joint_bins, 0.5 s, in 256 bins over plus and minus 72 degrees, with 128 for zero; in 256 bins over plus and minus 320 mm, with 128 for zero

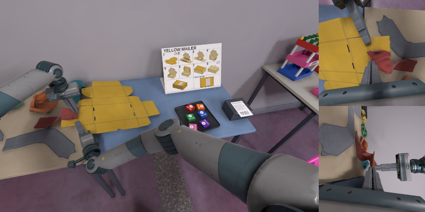R joints 55 -12 -114 65 -38 -68 40, 668 284 889, 91 42 -1, 10 -18 98, 3. L joints 71 33 -76 67 71 -84 42, 756 303 903, 8 1 -100, -18 98 0, 3. Torso joints 787. Base. Camera 135 -14 1513, 67 -15 -73, -21 -98 0

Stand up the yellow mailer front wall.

127 129 128 131 128 126 126 0 128 128 128 128 128 128 128 2 128 128 128 128
